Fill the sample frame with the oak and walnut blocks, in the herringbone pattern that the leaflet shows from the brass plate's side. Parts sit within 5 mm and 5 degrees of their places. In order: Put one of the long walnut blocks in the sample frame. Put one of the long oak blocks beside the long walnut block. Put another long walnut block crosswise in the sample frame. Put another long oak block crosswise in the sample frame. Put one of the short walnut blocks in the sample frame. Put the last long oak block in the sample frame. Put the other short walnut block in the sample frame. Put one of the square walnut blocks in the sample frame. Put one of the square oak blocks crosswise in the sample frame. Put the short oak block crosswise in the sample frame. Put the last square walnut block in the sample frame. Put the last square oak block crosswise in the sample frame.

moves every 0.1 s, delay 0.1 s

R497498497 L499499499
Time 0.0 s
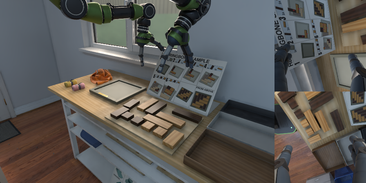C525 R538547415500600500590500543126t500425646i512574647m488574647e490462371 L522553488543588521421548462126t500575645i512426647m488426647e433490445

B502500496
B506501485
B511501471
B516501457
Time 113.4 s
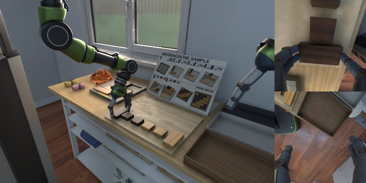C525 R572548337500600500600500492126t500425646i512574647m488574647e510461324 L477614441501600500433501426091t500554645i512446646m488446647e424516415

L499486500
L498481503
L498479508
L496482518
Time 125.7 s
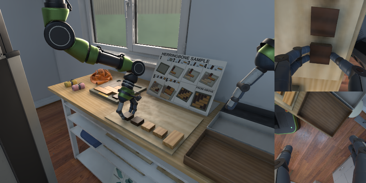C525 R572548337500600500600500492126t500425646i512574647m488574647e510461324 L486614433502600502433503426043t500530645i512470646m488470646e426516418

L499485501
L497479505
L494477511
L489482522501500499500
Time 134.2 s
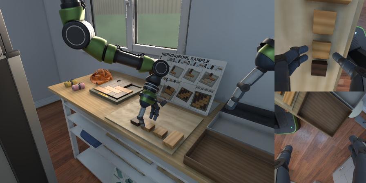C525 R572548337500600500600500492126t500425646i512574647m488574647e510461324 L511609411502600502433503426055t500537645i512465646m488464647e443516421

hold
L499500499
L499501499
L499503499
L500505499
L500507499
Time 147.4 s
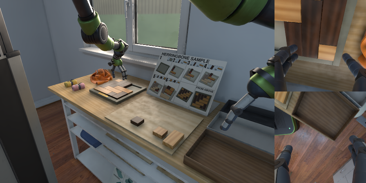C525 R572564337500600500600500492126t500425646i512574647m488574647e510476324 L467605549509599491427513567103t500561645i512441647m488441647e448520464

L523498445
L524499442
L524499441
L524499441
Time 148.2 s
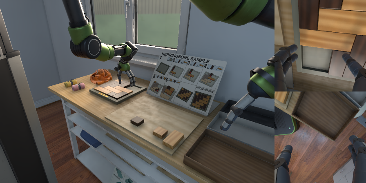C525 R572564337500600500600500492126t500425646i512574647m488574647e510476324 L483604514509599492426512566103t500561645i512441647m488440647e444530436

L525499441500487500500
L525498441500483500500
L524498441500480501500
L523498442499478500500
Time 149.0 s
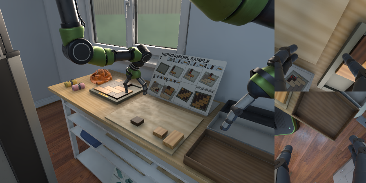C525 R572564337500600500600500492126t500425646i512574647m488574647e510476324 L499603475512599497407513534103t500561645i512441647m488440647e437532423

L519494450497476491500
L518494451497477491500
L519493452498477490500
L518493451499476491500
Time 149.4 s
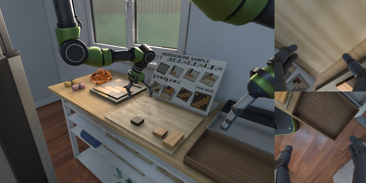C525 R572564337500600500600500492126t500425646i512574647m488574647e510476324 L506602459522598499403522509103t500561645i512441647m488440647e433532421

L519494451499476491500
L520495451499476493500
L520496451499476495500
L521498451499476499500
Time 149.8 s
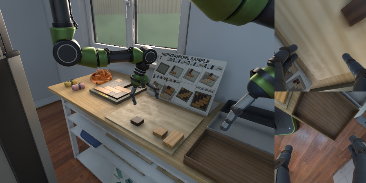C525 R572564337500600500600500492126t500425646i512574647m488574647e510476324 L511600446529596505405529487103t500561645i512441647m488440647e430532420

L521499450498476502500
L523500448497477504500
L524501446495477506500
L525503444494477508500
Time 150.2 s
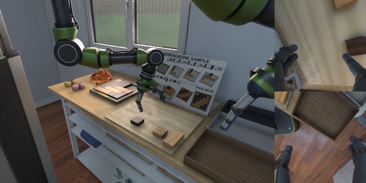C525 R572564337500600500600500492126t500425646i512574647m488574647e510476324 L518600431526596512412529463103t500561645i512441647m488440647e433532421

L526504443492477509500
L526504442492477510500
L526504442491479510500
L525504444490482509500
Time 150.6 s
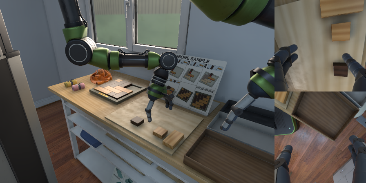C525 R572564337500600500600500492126t500425646i512574647m488574647e510476324 L525601413514598511422518440103t500561645i512441647m488440647e446531421

L524505448490486508500
L522505454492491506500
L519506461494495505500
L513510472496498503500
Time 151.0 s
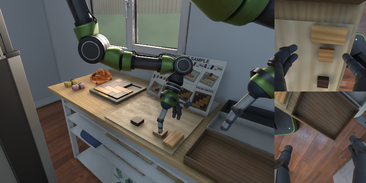C525 R573564337500600500600500492126t500425646i512574647m488574647e510476324 L533603396503600504432505427103t500561645i512441647m488440647e459528418

L507514482
L502514491
L501510496
L499506499
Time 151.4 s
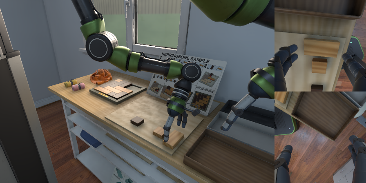C525 R573564337500600500600500492126t500425646i512574647m488574647e510476324 L536607389500600501433501426103t500561645i512441647m488440647e466526416

hold
hold
hold
hold
hold
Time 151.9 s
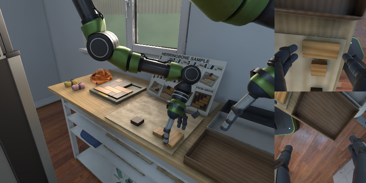C525 R573564337500600500600500492126t500425646i512574647m488574647e510476324 L536609388500600501433501426103t500561645i512441647m488440647e467526415

L499500500
L499501499
L499503499
L499505499
L498507499
L498508499
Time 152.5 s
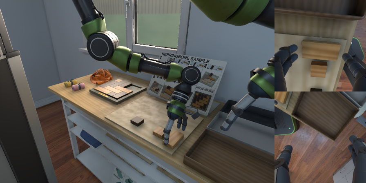C525 R573564337500600500600500492126t500425646i512574647m488574647e510476324 L536610388500600501433501426103t500561645i512441647m488440647e467526415

L499508499
L499507499
L499506500
L499504500
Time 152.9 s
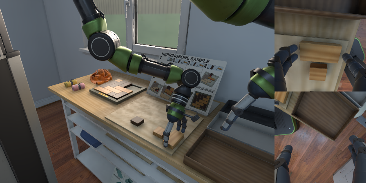C525 R573564337500600500600500492126t500425646i512574647m488574647e510476324 L536613388500600501433501426103t500561645i512441647m488440647e468525415

hold
hold
hold
Lt500495500i500504500m500504500
Lt500494500i500505500
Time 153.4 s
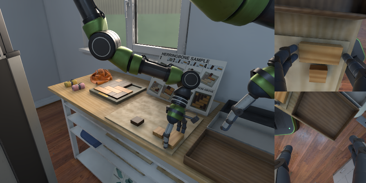C525 R573564337500600500600500492126t500425646i512574647m488574647e510476324 L536614388500600501433501426103t500561645i512441647m488440647e468525415

Lt500494500i500505500m500505500
Lt500494500i500505500m500505500
Lt500499500i500505500m500505500
Lt500497500i500502500m500501500
Lt500492501i500505501m500504501
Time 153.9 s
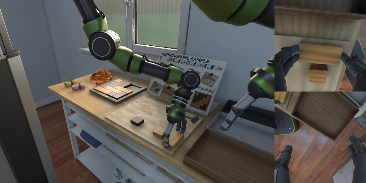C525 R573564337500600500600500492126t500425646i512574647m488574647e510476324 L536614388500600501433501426093t500556645i512446646m488446646e468525415

Lt500487501i500507501m500507501
Lt500486501i500510501m500509501
Lm500510500
Lt500488500i500511500
hold
Li500511501m500510501
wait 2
L499497500
L499495500
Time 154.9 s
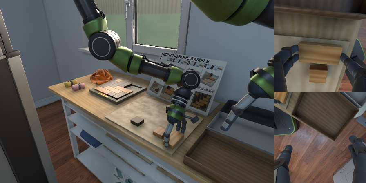C525 R573564337500600500600500492126t500425646i512574647m488574647e510476324 L536614388500600501433501426091t500553645i512445647m488445647e468525415

L499489500
L499484501
L497479504500498500500
L495477510500496500500
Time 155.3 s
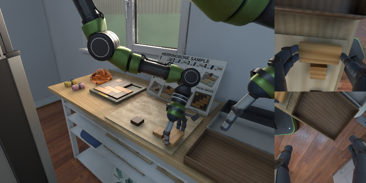C525 R573564337500600500600500492126t500425646i512574647m488574647e510476324 L536611388500600501433501426091t500553645i512445647m488445647e467525415

L491482521500492500500
L487489531500487499500
L484495539500482499500
L483498542501478499500
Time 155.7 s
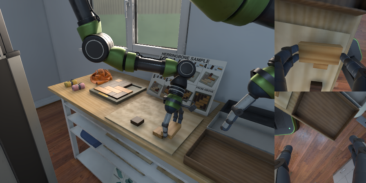C525 R573564337500600500600500492126t500425646i512574647m488574647e510476324 L533606395501600500440501420091t500553645i512445647m488445647e461528418

L483499543501476500500
L483499542501475500500
L483499541501475500500
L483499539501475500500
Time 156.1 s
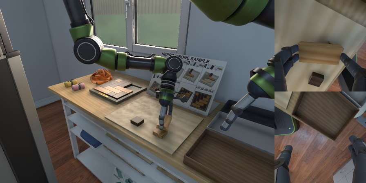C525 R572564337500600500600500492126t500425646i512574647m488574647e510476324 L529605409501600501463501407091t500553645i512445647m488445647e451530421

L484499538501475500500
L485499538502474500500
L485499537502474500500
L485499536502474500500
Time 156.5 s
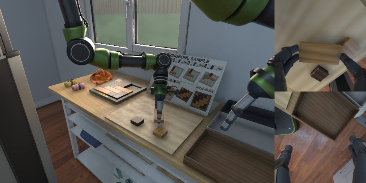C525 R572564337500600500600500492126t500425646i512574647m488574647e510476324 L524605421500600502490502400091t500553645i512446647m488445647e443531423

L485499536501475500500
L485499536501475500500
L485499537501475500500
L485499537502474500500
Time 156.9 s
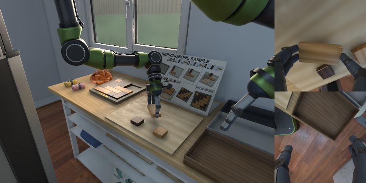C525 R572564337500600500600500492126t500425646i512574647m488574647e510476324 L520605433499600503518503402091t500553645i512445647m488445647e437532422

L484499538502474500500
L484499539502474500500
L484499541501474500500
L483499543501475501500
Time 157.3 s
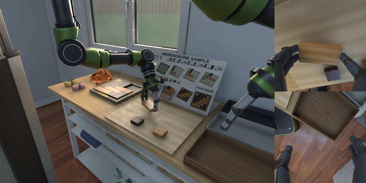C525 R572564337500600500600500492126t500425646i512574647m488574647e510476324 L515605447498600504548504413091t500553645i512446647m488445647e433532420

L481500546501475501500
L479500550501476501500
L478500554501480500500
L478499557501487500500
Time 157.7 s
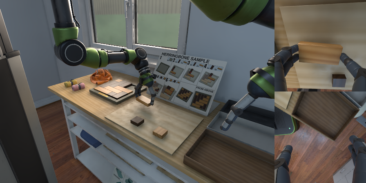C525 R572564337500600500600500492126t500425646i512574647m488574647e510476324 L510605461496600503568505426091t500553645i512446647m488445647e432532420

L477499559501493500500
L477499560
L476499560501499501500
L476498560
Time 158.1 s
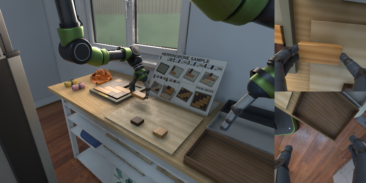C525 R572564337500600500600500492126t500425646i512574647m488574647e510476324 L503606479497600503574504433091t500553645i512446647m488445647e437532424

L476498560
L477498558
L479499554
L481499549
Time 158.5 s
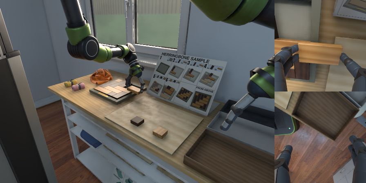C525 R572564337500600500600500492126t500425646i512574647m488574647e510476324 L496606501496600503574505433091t500553645i512446647m488445647e443530437

L483499542
L485499536
L487500528
L490501522
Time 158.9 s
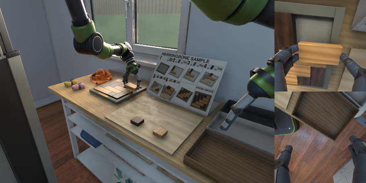C525 R572564337500600500600500492126t500425646i512574647m488574647e510476324 L492606512496600503574505433091t500553645i512446647m488445647e445528445

L493502513
L496503507
hold
hold
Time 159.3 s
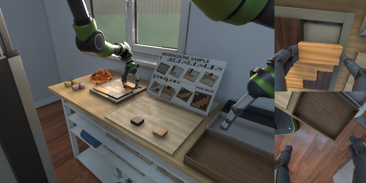C525 R572564337500600500600500492126t500425646i512574647m488574647e510476324 L490607517496600503574505433091t500553645i512446647m488445647e446526450

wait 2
L499500499501500500500
L499501499502500500500
L499502498
L499503498502500501500
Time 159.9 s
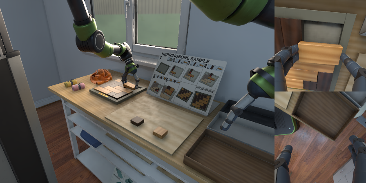C525 R572564337500600500600500492126t500425646i512574647m488574647e510476324 L490608517495600505574506433091t500553645i512446647m488445647e446526450

L499504498
L500505499
L499505499
L499505500
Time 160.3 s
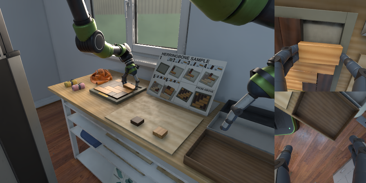C525 R572564337500600500600500492126t500425646i512574647m488574647e510476324 L490609516495600506574508433091t500553645i512446647m488445647e446526450

L499503499
L499502498
hold
hold
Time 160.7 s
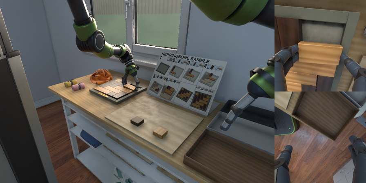C525 R572564337500600500600500492126t500425646i512574647m488574647e510476324 L490611517495600506574508433091t500553645i512446647m488445647e446526450

hold
L498500499
hold
L497500499
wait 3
Lt500491500i500508500m500508500
Lt500497500i500503500m500503500
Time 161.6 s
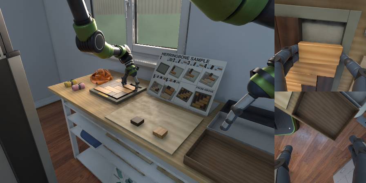C525 R572564337500600500600500492126t500425646i512574647m488574647e510476324 L489611516494600506573508433092t500554645i512445646m488445646e446526450

Lt500501500i500499500m500499500
Lt500502500i500498500m500498500
Lt500503500i500496500m500496500
Lt500504500i500496500m500495500
Lt500505500i500496500m500494500
Lt500504500i500499500m500496500
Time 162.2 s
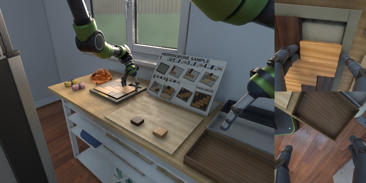C525 R572564337500600500600500492126t500425646i512574647m488574647e510476324 L489611516494600506574508433101t500558645i512441647m488440647e446526450

Lt500503500m500501500
Lt500502500m500502500
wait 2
R497496499e500499500 L500497499t500499500
R497490499e500492500 L500490499e501491501
R497481499e499486500 L499481499e501483500
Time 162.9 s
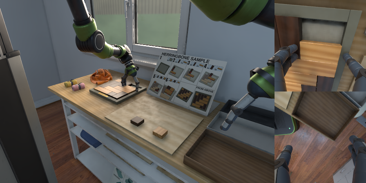C525 R572563337500600500600500492126t500425646i512574647m488574647e510476324 L489611516495600506574508433104t500561645i512441647m488440646e446526450

R496472499e496485499 L499473499e500476500
R496468498e496480499 L498469499e501472500
R496470498e500471500 L499470499e501470501
R496477498e504466501 L499477499e502474502
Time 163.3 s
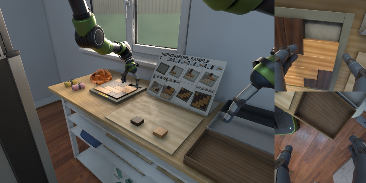C525 R573557337500600500600500492126t500425646i512574647m488574647e509472324 L489604516495600506574508433103t500561645i512441647m488440646e446520449

hold
hold
hold
hold
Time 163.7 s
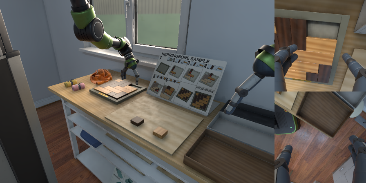C525 R572551337500600500600500492126t500425646i512574647m488574647e510464324 L489599516494600506574508433103t500561645i512441647m488440646e446514450

hold
hold
L499499497t500492500i500507500m500507500
R497498499 L499499494t500487500i500512500m500512500
L500500488t500487500i500512500m500512500
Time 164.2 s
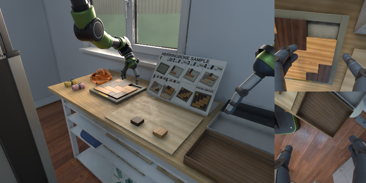C525 R572551337500600500600500492126t500425646i512574647m488574647e510464324 L489599516495600506574508433095t500556645i512444647m488444647e446514449

L501500482t500487500i500512500m500512500
L502500474t500488500i500512500m500512500
L503500468t500498500i500501500m500501500
L504501460t500495500i500504500m500504500
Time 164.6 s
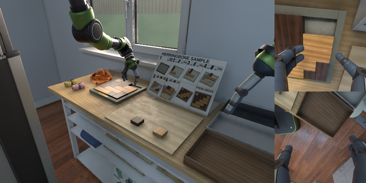C525 R572551337500600500600500492126t500425646i512574647m488574647e510463324 L490599512495600506574508433068t500542645i512457647m488457646e445515445

L504502454i500505500m500505500
Re499503500 L505503446499499499500i500505500m500505500
L505503441i500501500m500501500
L506503438t500494500i500504500m500504500
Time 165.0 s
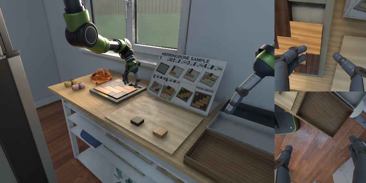C525 R572551337500600500600500492126t500425646i512574647m488574647e510463324 L491600498494600506574508433059t500538645i512462647m488462647e441518434

L506503437499500499500t500499500i500502500m500502500
L506503437t500501500
L506503437498500498500
L506502437
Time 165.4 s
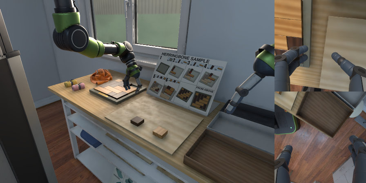C525 R572551337500600500600500492126t500425646i512574647m488574647e510464324 L493601479495600505574507433055t500535645i512464647m488464647e434519421

L506502437
L506502437
L506503437499500498500
L506503437498500498500
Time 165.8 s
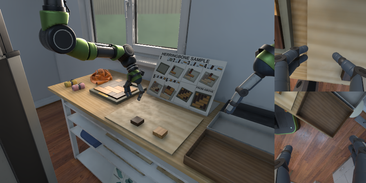C525 R572551337500600500600500492126t500425646i512574647m488574647e510464324 L496602456496600504574506433056t500537645i512464647m488464647e422518411

L506504438
L505503440
L505503444
L505503451
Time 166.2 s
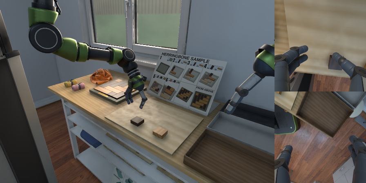C525 R572551337500600500600500492126t500425646i512574647m488574647e510464324 L498603439497600503574504433056t500537645i512464647m488464647e415517410

L504505458499500499500
L503508469
L502511478
L501512488
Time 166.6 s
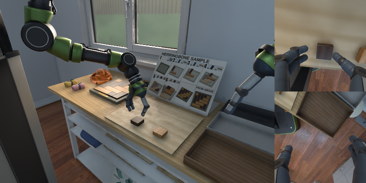C525 R572551337500600500600500492126t500425646i512574647m488574647e510464324 L499605424497600503574504433056t500537645i512464647m488464647e410516415

L500510494
hold
hold
hold
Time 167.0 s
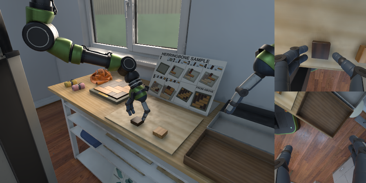C525 R572551337500600500600500492126t500425646i512574647m488574647e510464324 L500609422497600502574503433056t500537645i512464647m488464647e411516416

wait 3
L500500500
hold
hold
L499500500
hold
hold
L499500500
L498501500
L498503499
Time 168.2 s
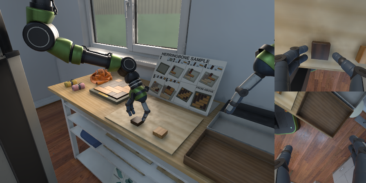C525 R572551337500600500600500492126t500425646i512574647m488574647e510464324 L500609422498600502574503433056t500537645i512464647m488464647e411516416

L497505499
L498507499
L498509499
L499509499
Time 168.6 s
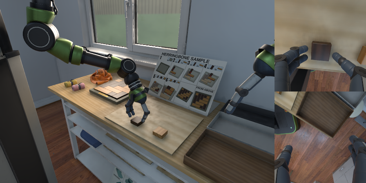C525 R572551337500600500600500492126t500425646i512574647m488574647e510464324 L499611422498600502574503433056t500537645i512464647m488464647e411516416

L499508499
L499506499
L499504500
hold
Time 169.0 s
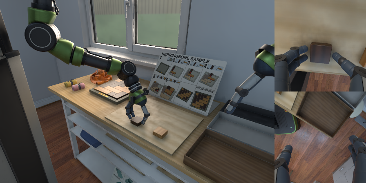C525 R572551337500600500600500492126t500425646i512574647m488574647e510464324 L499613422498600502574503433056t500537645i512464647m488464647e412517416

hold
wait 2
Lt500495500i500505500m500505500
hold
Lt500495500i500505500m500505500
